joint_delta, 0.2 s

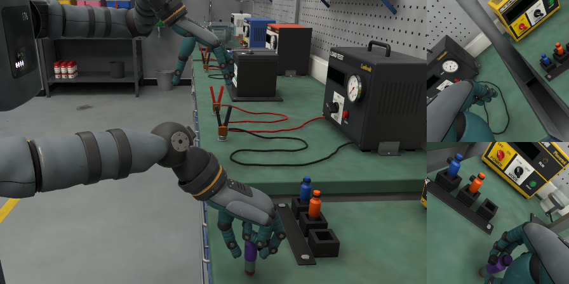R joints 42 57 -54 95 -140 52 -139, 530 -272 49, 9 0 -100, 100 0 9, 26, tips 14 25 124, 24 65 126, 6 66 125, -10 41 57, -22 41 51. L joints 83 32 -65 113 55 -102 69, 466 68 249, 0 0 -100, -100 0 0, 96, tips 15 12 123, 21 -106 124, 4 -106 125, -13 -107 122, -28 -104 102. Torso joints 781. Camera 434 -775 426, 6 93 -36, 100 -6 1

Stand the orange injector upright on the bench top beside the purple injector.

R500500500500500500500511t500496500i500507499m501506500r500500505l500500503
